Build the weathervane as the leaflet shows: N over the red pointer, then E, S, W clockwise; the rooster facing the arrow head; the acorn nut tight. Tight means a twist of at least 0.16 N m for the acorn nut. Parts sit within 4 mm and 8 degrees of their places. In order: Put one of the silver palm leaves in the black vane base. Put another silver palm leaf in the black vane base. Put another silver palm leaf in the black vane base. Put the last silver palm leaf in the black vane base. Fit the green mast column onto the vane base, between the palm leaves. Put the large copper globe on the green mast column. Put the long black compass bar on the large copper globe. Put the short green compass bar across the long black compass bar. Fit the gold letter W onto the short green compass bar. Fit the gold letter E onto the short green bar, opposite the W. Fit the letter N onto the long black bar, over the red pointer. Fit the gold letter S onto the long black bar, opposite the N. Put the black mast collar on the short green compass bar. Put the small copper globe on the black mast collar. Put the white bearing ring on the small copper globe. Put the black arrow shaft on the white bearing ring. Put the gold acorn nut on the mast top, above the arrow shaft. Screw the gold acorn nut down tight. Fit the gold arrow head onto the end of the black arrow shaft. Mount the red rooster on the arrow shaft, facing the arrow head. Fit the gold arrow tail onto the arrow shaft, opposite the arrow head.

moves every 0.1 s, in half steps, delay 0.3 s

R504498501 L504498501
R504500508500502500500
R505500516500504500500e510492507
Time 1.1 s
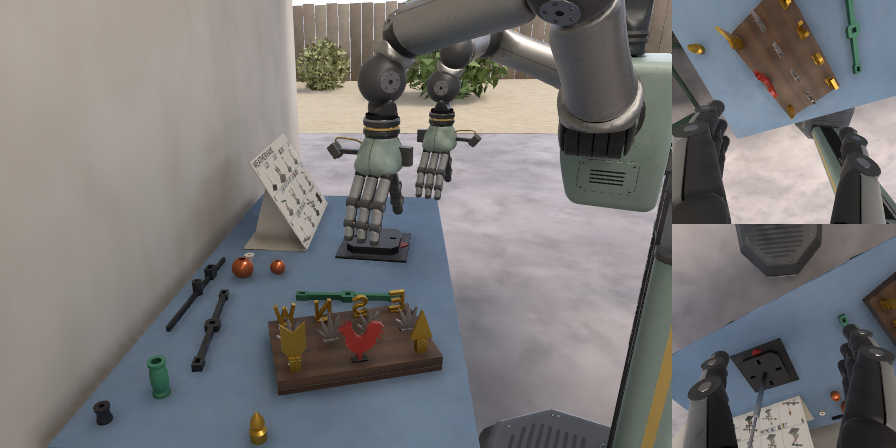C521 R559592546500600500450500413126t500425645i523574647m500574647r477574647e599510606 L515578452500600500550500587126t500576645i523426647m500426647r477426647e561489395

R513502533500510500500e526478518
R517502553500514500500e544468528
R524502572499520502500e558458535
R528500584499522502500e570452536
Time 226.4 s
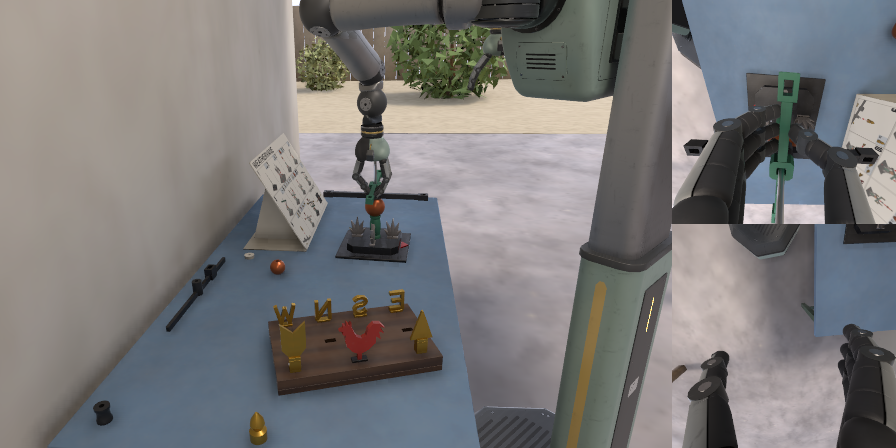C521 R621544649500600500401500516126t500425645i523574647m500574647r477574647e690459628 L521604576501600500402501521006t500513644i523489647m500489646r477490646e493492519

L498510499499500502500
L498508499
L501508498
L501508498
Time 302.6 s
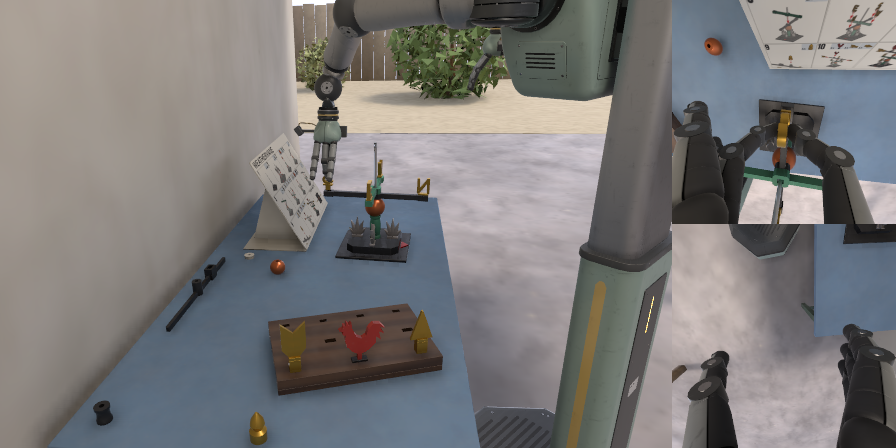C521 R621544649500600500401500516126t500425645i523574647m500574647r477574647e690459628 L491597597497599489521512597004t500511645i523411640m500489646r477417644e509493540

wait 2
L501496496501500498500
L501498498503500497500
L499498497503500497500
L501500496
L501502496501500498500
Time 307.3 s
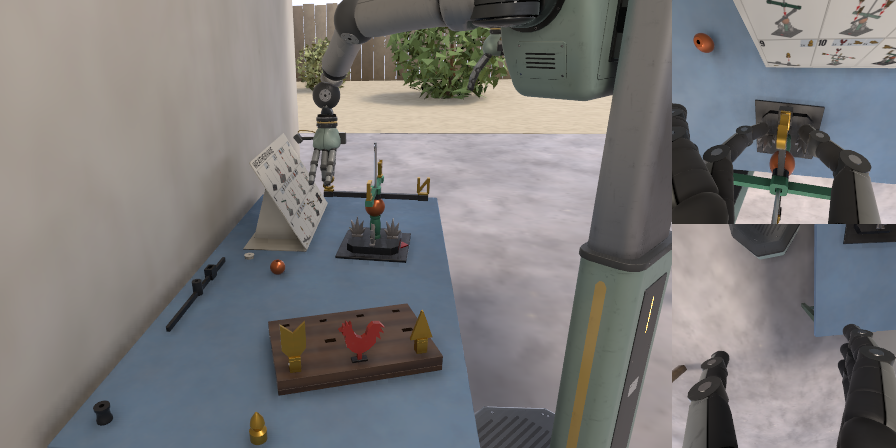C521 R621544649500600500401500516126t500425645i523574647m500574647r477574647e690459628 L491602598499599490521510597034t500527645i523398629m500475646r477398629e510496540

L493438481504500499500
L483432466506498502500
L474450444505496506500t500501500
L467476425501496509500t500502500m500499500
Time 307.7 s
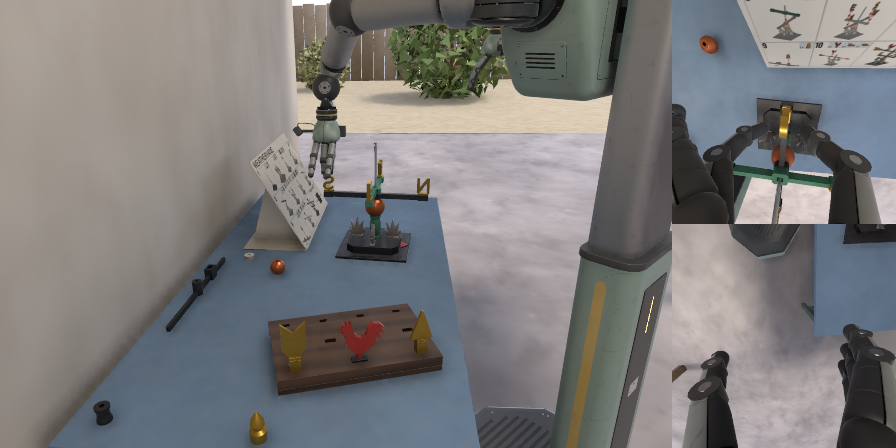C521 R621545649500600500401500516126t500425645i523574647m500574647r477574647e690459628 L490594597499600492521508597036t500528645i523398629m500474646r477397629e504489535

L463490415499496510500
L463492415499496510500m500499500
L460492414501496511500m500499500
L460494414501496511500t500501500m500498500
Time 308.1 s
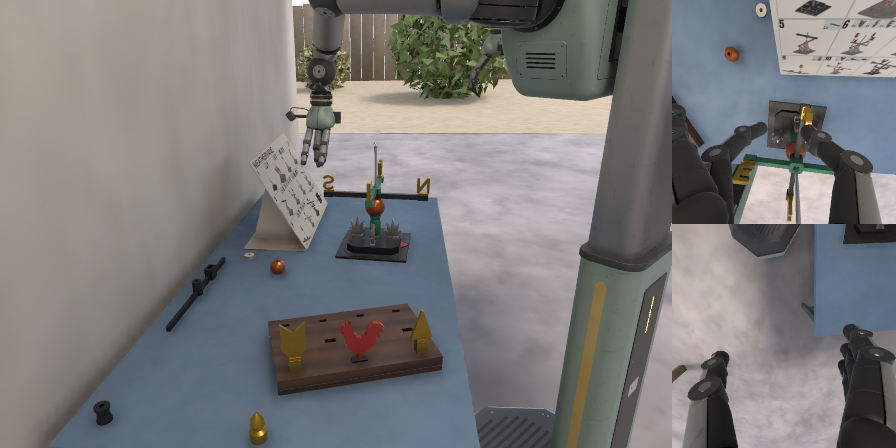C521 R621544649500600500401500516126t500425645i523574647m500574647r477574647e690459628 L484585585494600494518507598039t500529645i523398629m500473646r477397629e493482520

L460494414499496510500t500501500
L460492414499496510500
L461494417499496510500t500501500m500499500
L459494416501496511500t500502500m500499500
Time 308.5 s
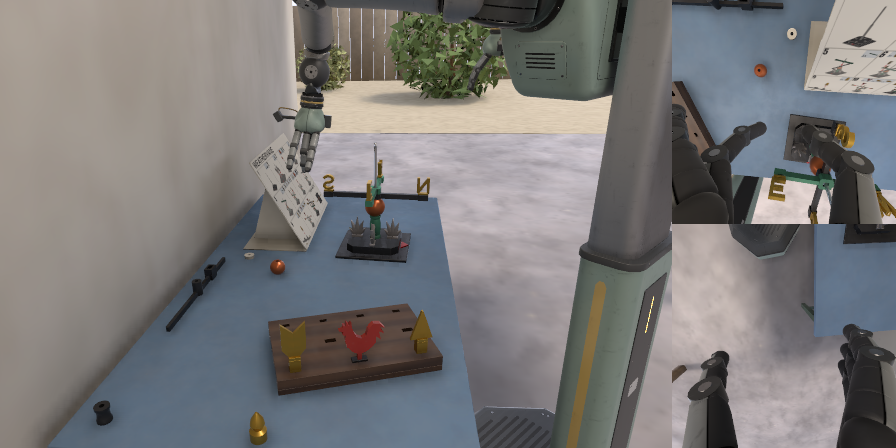C521 R621544649500600500401500516126t500425645i523574647m500574647r477574647e690459628 L475584566486599494515508599041t500530645i523398629m500471646r477397629e486479502

L459496416501496511500m500499500
L458498418499496510500m500499500
L460500414499494510500m500499500e495498434
L461502417501494511500t500501500m500499500e499500435
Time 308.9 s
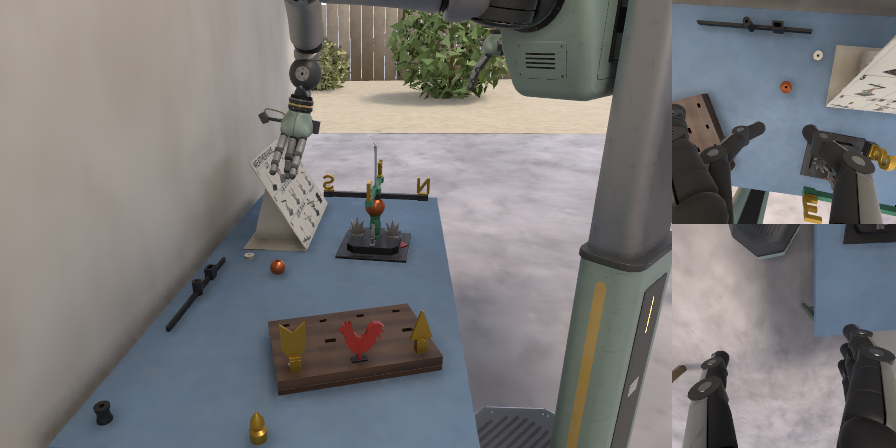C521 R621544649500600500401500516126t500425645i523574647m500574647r477574647e690459628 L466582549478597494511508599044t500531645i523398629m500470646r477397629e482478485

L460504414501496511500m500499500e502504432
L458506414499496510500t500501500m500499500e505512428
L460506414501494511500t500501500m500499500e509522425
L464510413501494511500t500501500m500499500e512530422
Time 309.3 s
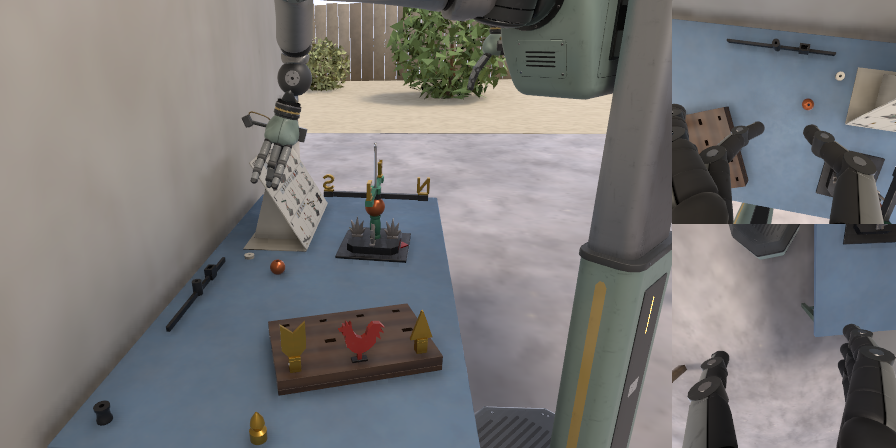C521 R621545649500600500401500517126t500425645i523574647m500574647r477574647e690460629 L457583530471596493507509599045t500532645i523398629m500469646r477397629e482478469

L463506415499494510500t500501500m500499500
L461504417499494510500t500502500m500499500e519524433
L461506417500494513500
L458506418500494513500m500499500
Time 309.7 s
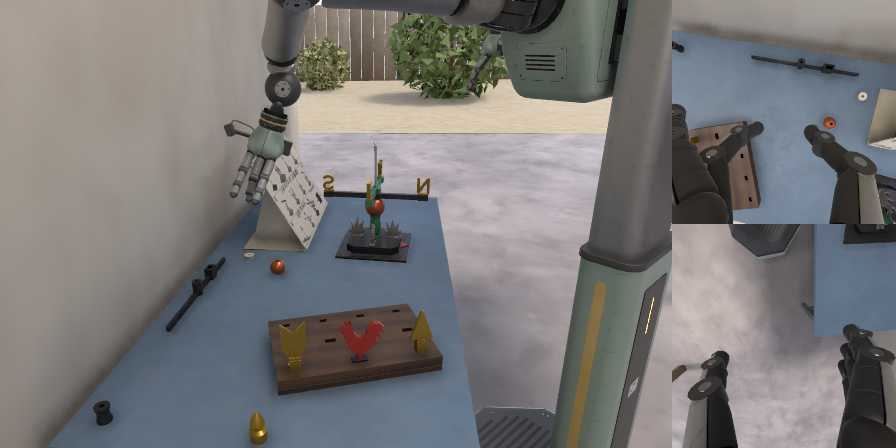C521 R621544649500600500401500516126t500425645i523574647m500574647r477574647e690459629 L448585512465593492502509600047t500533645i523398629m500468646r477397629e485483452

L458506418499494510500
L460506419499494510500m500499500
L461506417501496511500
L463508417501496511500t500501500m500499500
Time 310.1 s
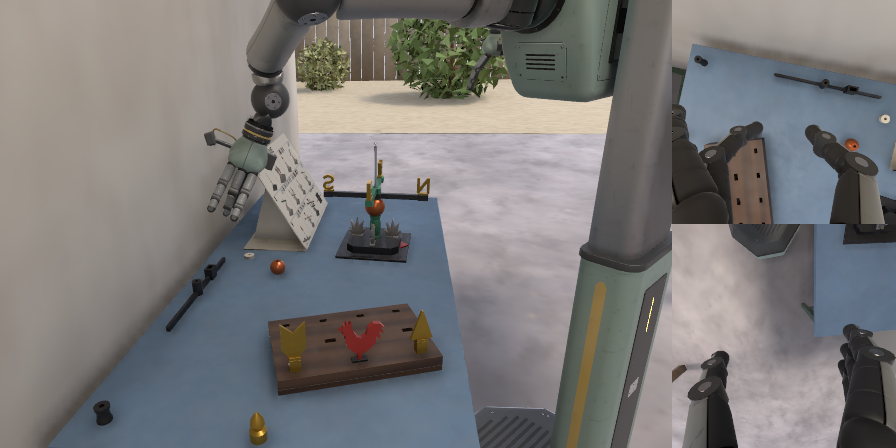C521 R621544649500600500401500516126t500425645i523574647m500574647r477574647e690460628 L438586494458590490497510599049t500534645i523398629m500468646r477397629e491488437

L463508417499494510500
L460504420499494510500
L460506420499494510500e524500470
L460508419499494510500t500501500m500499500e521500473
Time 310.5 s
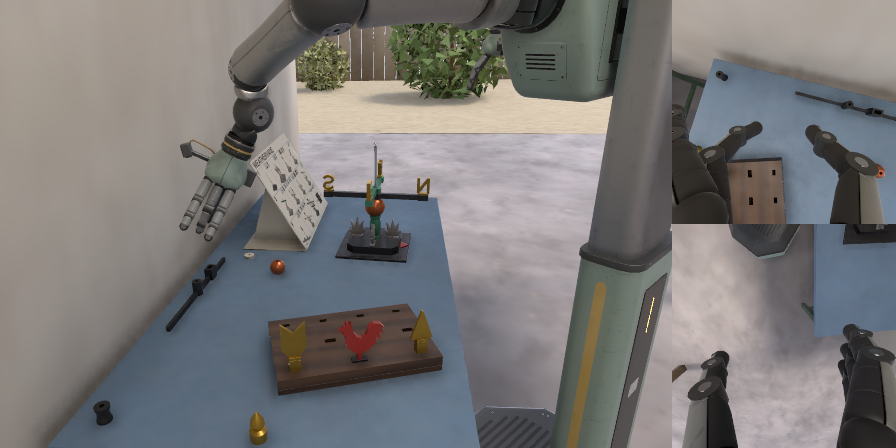C521 R621544649500600500401500516126t500425645i523574647m500574647r477574647e690460629 L429588475452587488493509599050t500535645i523398629m500467646r477397629e498491425

L462508421499496510500e517500478
L462512419499496510500
L461512423499496510500
L459512422499496510500
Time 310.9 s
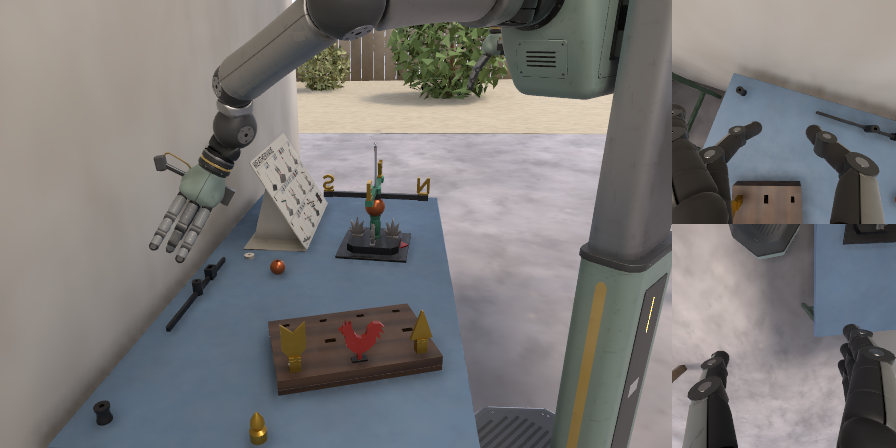C521 R621544649500600500401500517126t500425645i523574647m500574647r477574647e690459629 L420590458446583485488510599051t500535645i523398629m500466646r477397629e503492419

L457510422499496510500
L457510422500496508500
L459508424500496508500
L459508422498496508500
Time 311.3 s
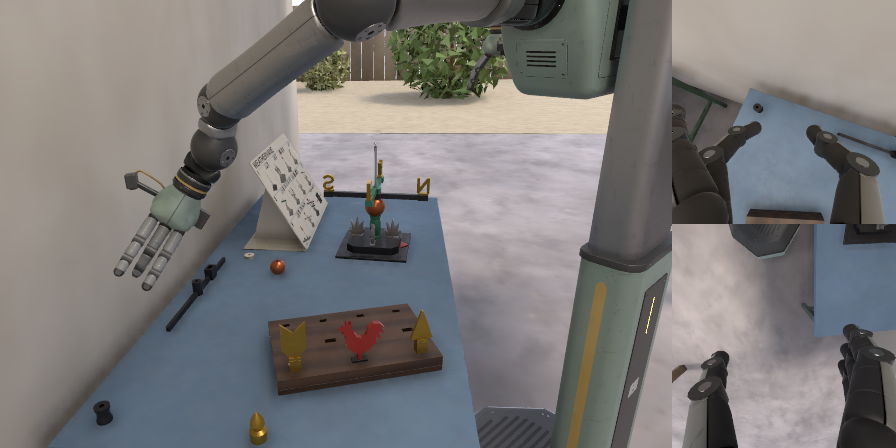C521 R621544649500600500401500517126t500425645i523574647m500574647r477574647e690459629 L410593440441579483484510598052t500536645i523398629m500466646r477397629e504492418

L464508432498498508500
L473506446498498506500
L483502461499498504500
L491500474
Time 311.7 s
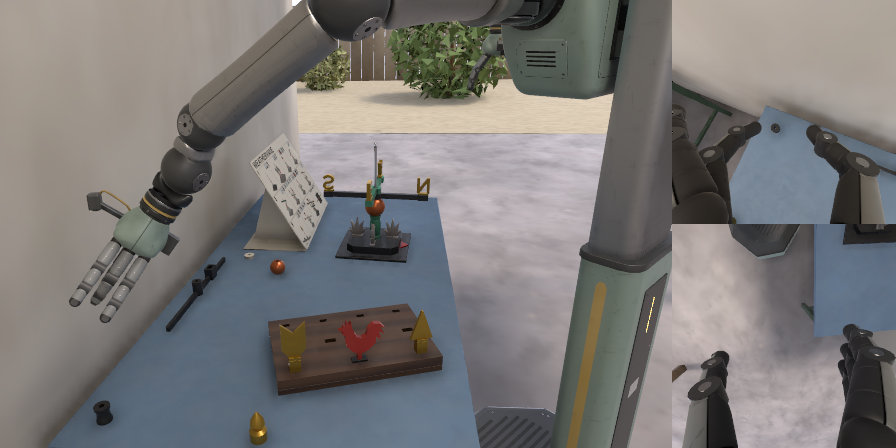C521 R621544649500600500401500516126t500425645i523574647m500574647r477574647e690459629 L400596423438576480481510598052t500536645i523398629m500466646r477397629e501492421

L498498487
hold
hold
hold
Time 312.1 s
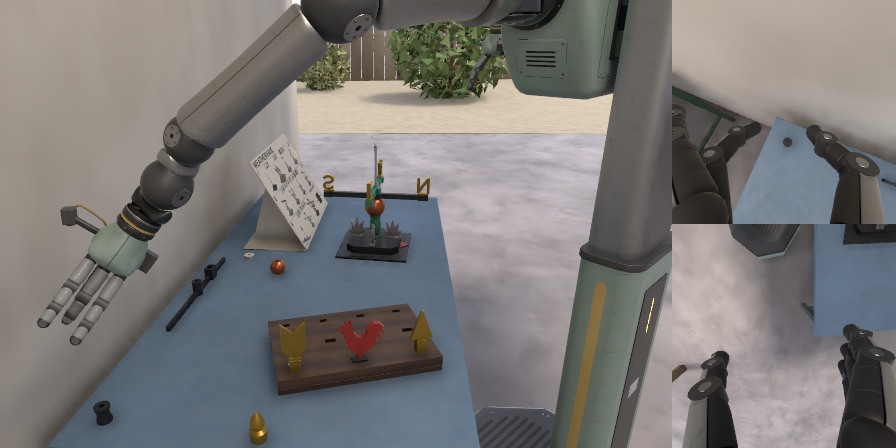C521 R621544649500600500401500516126t500425645i523574647m500574647r477574647e690459629 L396597416436574479480510597052t500536645i523398629m500466646r477397629e499493424

hold
L504496501
L505496504
L505496504
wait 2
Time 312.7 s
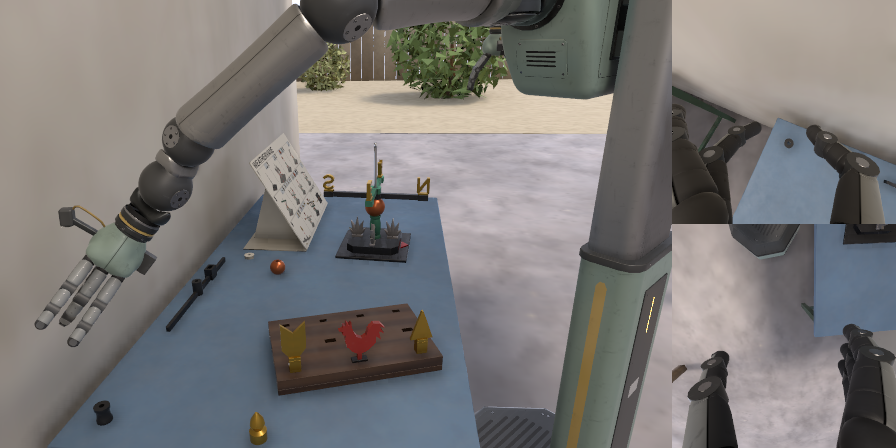C521 R621544649500600500401500517126t500425645i523574647m500574647r477574647e690459629 L396597416436574479480510597052t500536645i523398629m500466646r477397629e499493423

hold
R504504499 L504502499
R504514499e497514501 L504512501e499516502
R503528499e496530501 L502526501e500532500
R502538501e496540501 L502536501e500542500
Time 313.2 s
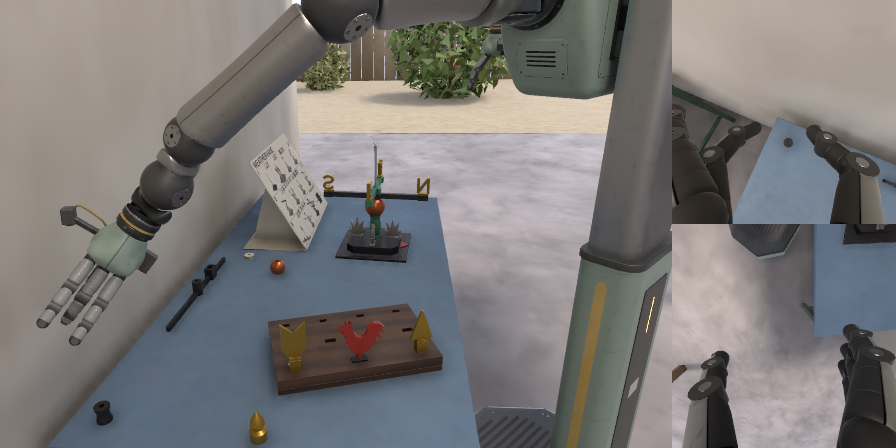C521 R621545649500600500401500516126t500425645i523574647m500574647r477574647e690459629 L396597416436574479480510597052t500536645i523398629m500466646r477397629e499493424

R502546501e497544501 L503544499e496544505
R504552499e497546503 L502550501e493544510
R504552499e497546503 L502548501e493544510
R504542501e497542501 L503540499e499542502
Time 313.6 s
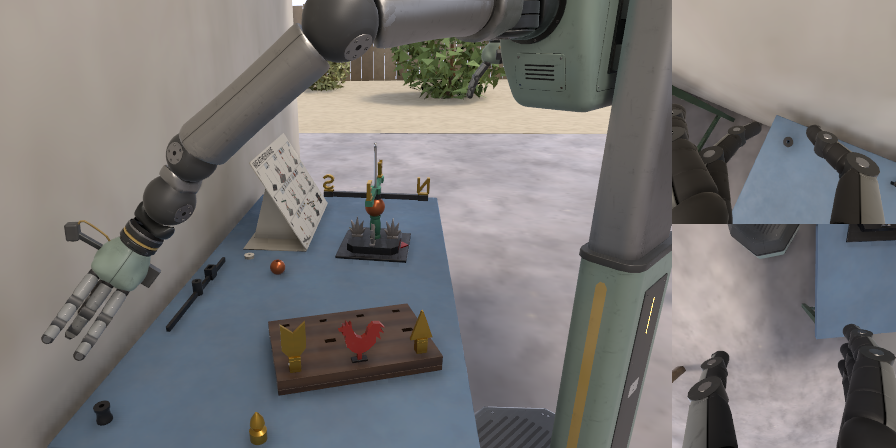C521 R621553649500600500401500516126t500425645i523574647m500574647r477574647e690467629 L396606416436574479480510597052t500536645i523398629m500466646r477397629e499501424

R503540499e497542501 L503538499e500542500
R503542499e497542501 L504540499e499544502
R504540499e497542501 L502538501e499542502
R504540501e497542501 L503538499e500542500
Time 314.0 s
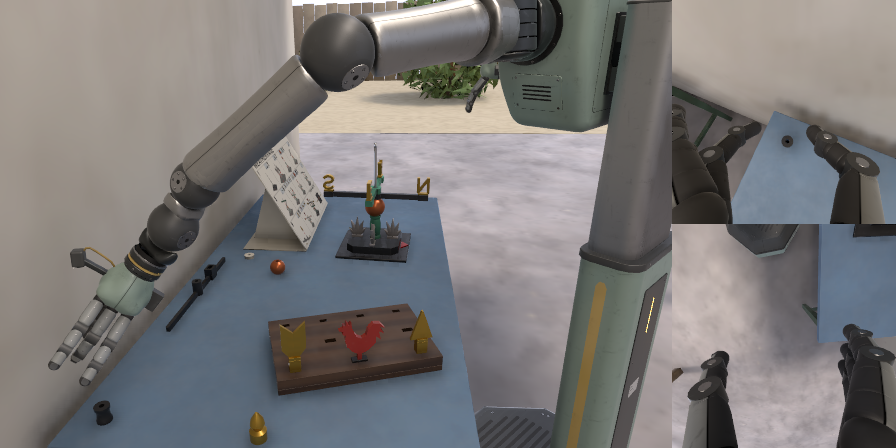C521 R621564649500600500401500517126t500425645i523574647m500574647r477574647e690477629 L396616416436574479480510597052t500536645i523398629m500466646r477397629e499511425

R503542499e497542501 L503540499e499542502
R503542499e497540501 L504540499e499540502
R504540499e497540501 L502538501e499540502
R504538499e497540501 L502536501e499540502
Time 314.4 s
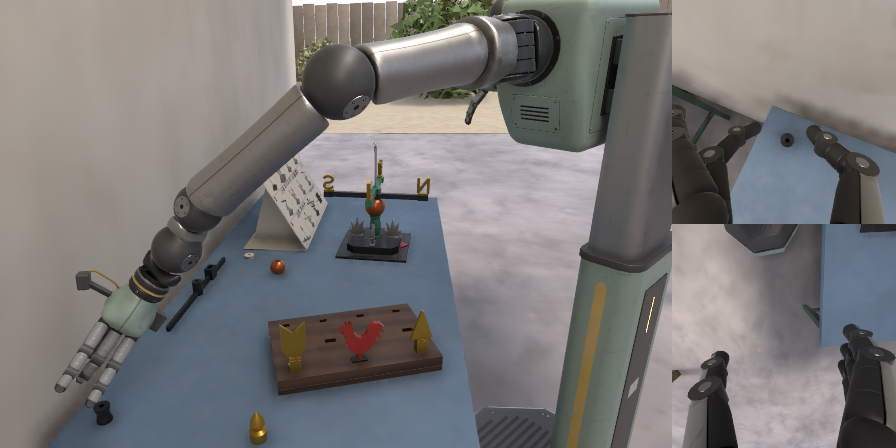C521 R621573649500600500401500517126t500425645i523574647m500574647r477574647e690486629 L396625416436574479480510597052t500536645i523398629m500466646r477397629e499520425

R502536501e497538501 L503534499e500540500
R502530501e498534499 L503528499e504538495
R504520499e498528499 L502518501e507530492
hold
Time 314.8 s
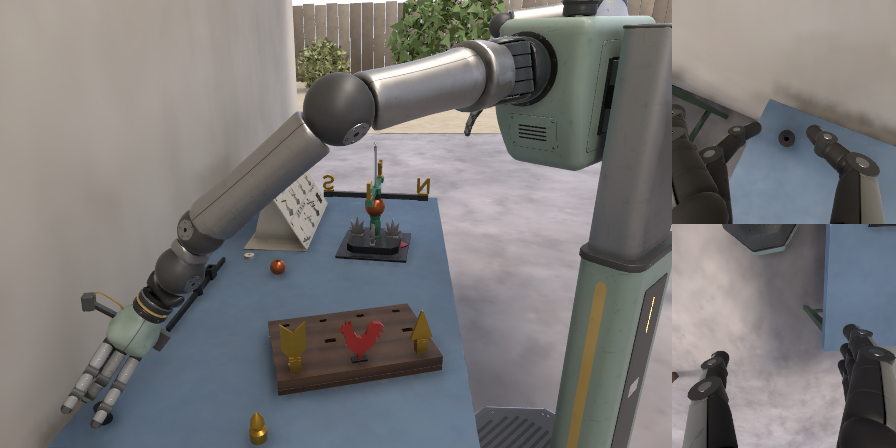C521 R621582649500600500401500516126t500425645i523574647m500574647r477574647e690495629 L396634416436574479480510597052t500536645i523398629m500466646r477397629e499529425

L502498501501500503500
hold
L504498501500500500500
R502502501
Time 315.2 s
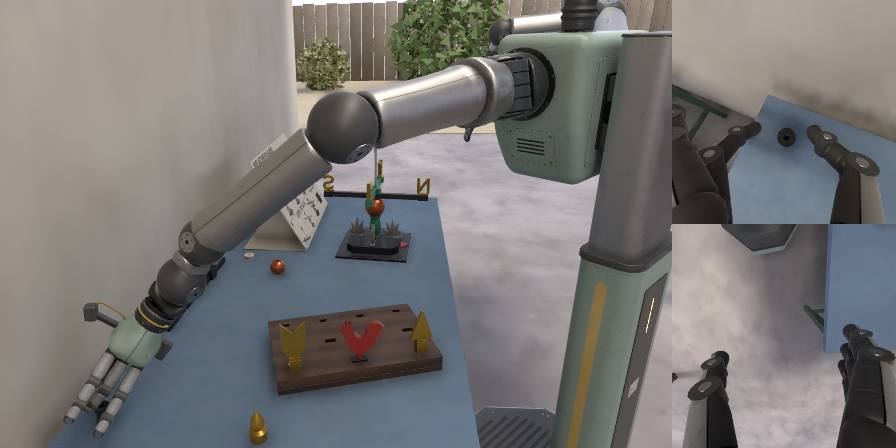C521 R621584649500600500401500516126t500425645i523574647m500574647r477574647e690499629 L396637416436574479479509597052t500536645i523398629m500466646r477397629e500533423

L503498499
L503504499
L502508501
L504508501
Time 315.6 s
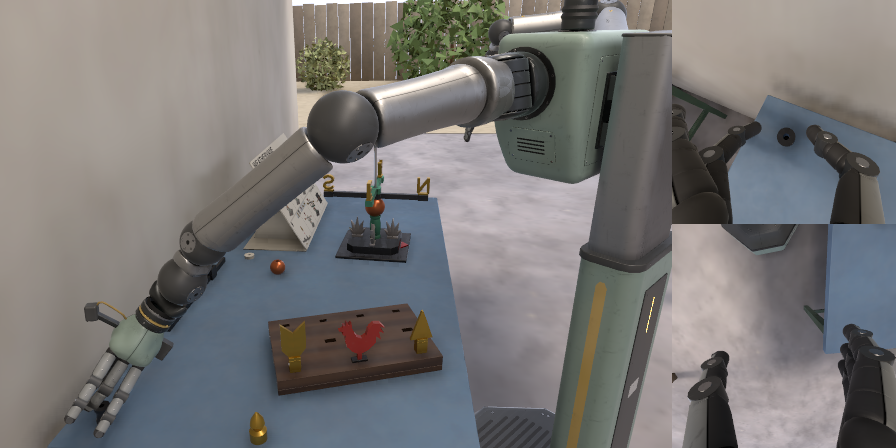C521 R621584649500600500401500517126t500425645i523574647m500574647r477574647e690499629 L396637416436574479479509597052t500536645i523398629m500466646r477397629e500533423

L504508501m500501500
L504510499t500496500i500501501m500507499r500502501
L504510499t500500501i500500501m500501500r500501500
L504508499t500495499i500501502m500507499r500501501
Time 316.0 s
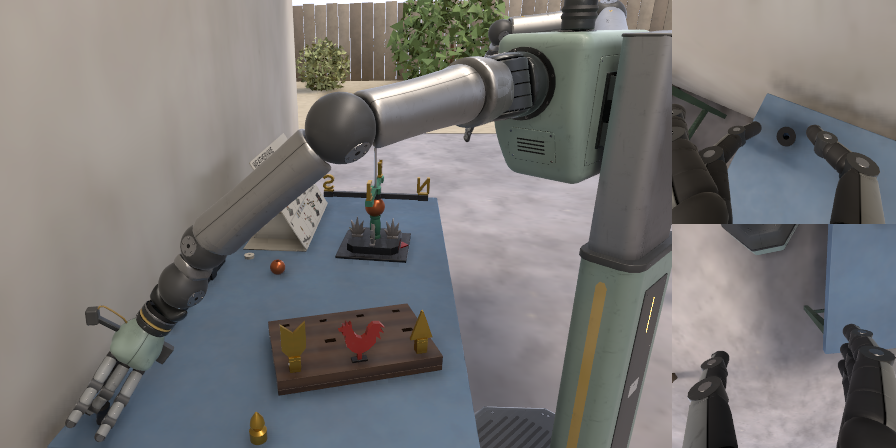C521 R621584649500600500401500516126t500425645i523574647m500574647r477574647e690499629 L397639417436574479479509597052t500536645i523398629m500466646r477397629e499533425

L504508501t500500501i500499500m500498501r500498499
L504508501t500500501
L504508499t500501501
L504508499
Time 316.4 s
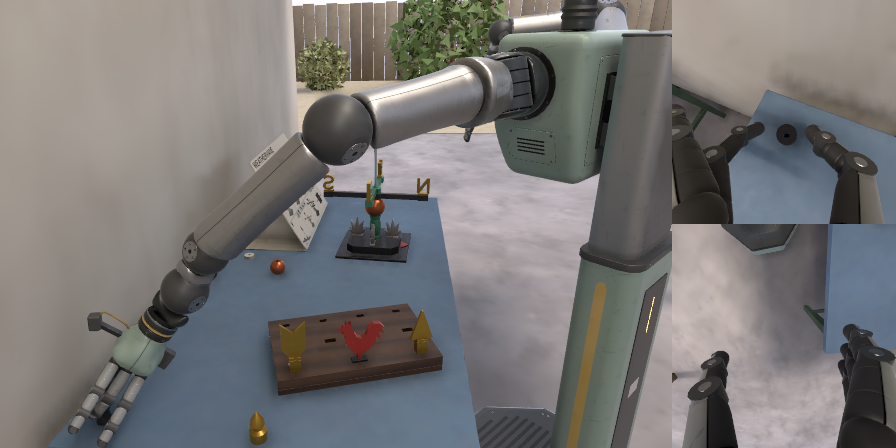C521 R621584649500600500401500516126t500425645i523574647m500574647r477574647e690499629 L397642416436574479479509597044t500533645i523398629m500471646r477398629e498534426

L504508501
L504510501
L504510499
L504508501
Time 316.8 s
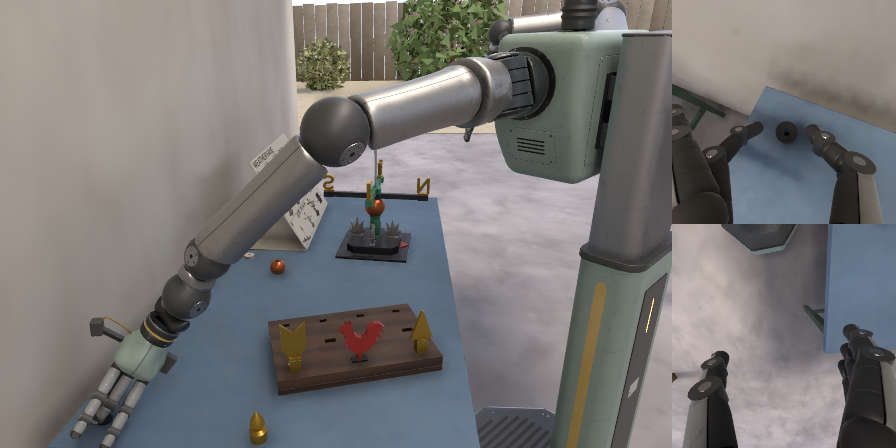C521 R621584649500600500401500516126t500425645i523574647m500574647r477574647e690499629 L397644417436574479479509597048t500534646i523397629m500468647r477397629e497535428

L504508501
L502508501
L502504501
hold
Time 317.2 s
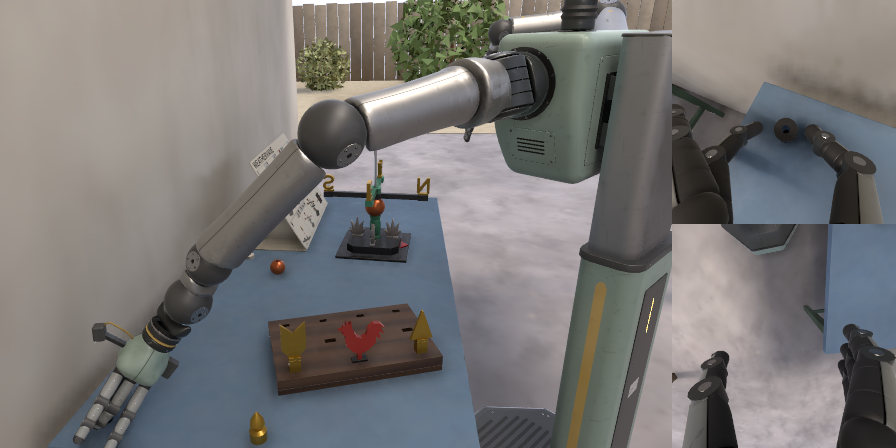C521 R621584649500600500401500516126t500425645i523574647m500574647r477574647e690499629 L398647417436574479479509597048t500534646i523397629m500468647r477397629e496537430

Lt500500499
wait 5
L501496498
hold
hold
hold
